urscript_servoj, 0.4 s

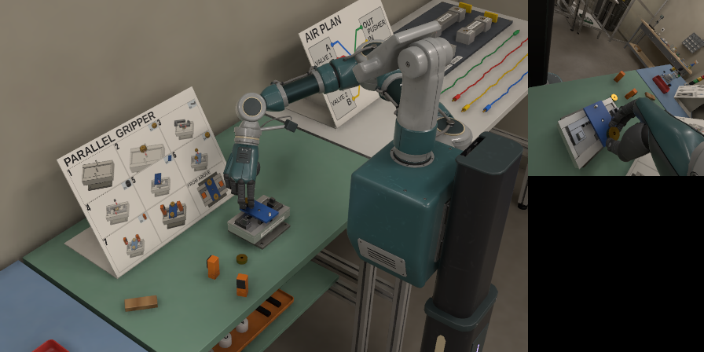R joints 96 37 -107 95 129 -62 -75, 472 -22 76, 1 0 -100, -47 88 -1, 17, tips 15 31 124, 24 61 125, 6 63 126, -9 40 58, -21 39 53. Torso joints 624. Base. Camera -443 1046 1162, 51 -63 -59, -78 -63 0
servoj([1.6677, 0.6440, -1.8591, 1.6528, 2.2580, -1.0827, -1.3005])
rq_move(211)
set_thumb([0.015, 0.031, 0.124])
set_index([0.024, 0.061, 0.125])
set_middle([0.006, 0.063, 0.126])
set_ring([-0.009, 0.040, 0.058])
set_little([-0.021, 0.039, 0.053])
set_torso([0.624])
set_base([0.000, 0.000, 0.0000])

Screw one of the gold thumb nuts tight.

servoj([1.8769, 0.7357, -2.1219, 1.9289, 1.9568, -0.5655, -0.4692])
rq_move(250)
set_thumb([0.018, 0.056, 0.115])
set_index([0.021, 0.049, 0.121])
set_middle([0.006, 0.049, 0.120])
set_ring([-0.010, 0.041, 0.058])
set_little([-0.021, 0.040, 0.052])
set_base([0.000, 0.000, -0.0001])
